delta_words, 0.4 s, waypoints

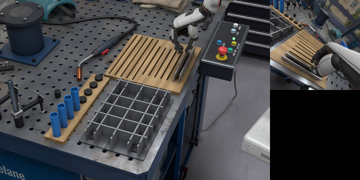R 211 1036 1546, 3 100 -2, -93 4 37, 10, tips 22 51 177, 34 82 179, 9 83 178, -14 57 93, -30 55 84. Base. Camera 1129, 0 63 77, 100 0 0

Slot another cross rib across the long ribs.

R left 3 down 40 tipaway 0 close 1t500500500i500499500m500500500r500500500l500500500 B500500500
